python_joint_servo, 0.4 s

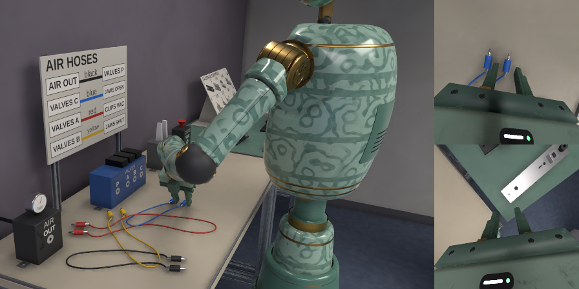R joints -20 66 4 128 71 -94 71, 338 -428 149, 30 -16 -94, -17 -98 11, 34. L joints 17 51 -48 108 78 -73 -17, 344 214 23, 8 -37 -93, -97 -23 1, 34. Torso joints 433. Base. Camera -381 1147 625, 52 -79 -32, -82 -56 6
right.servo_j([-0.345, 1.156, 0.077, 2.230, 1.242, -1.639, 1.247])
right.gripper.move(0.034)
left.servo_j([0.304, 0.882, -0.831, 1.879, 1.364, -1.268, -0.302])
left.gripper.move(0.034)
torso.move(0.433)
base.move(0.000, 0.000, 0.000)

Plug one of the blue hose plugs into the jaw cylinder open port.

right.servo_j([-0.337, 1.156, 0.070, 2.227, 1.242, -1.640, 1.247])
left.servo_j([0.303, 0.849, -0.840, 1.839, 1.336, -1.253, -0.319])
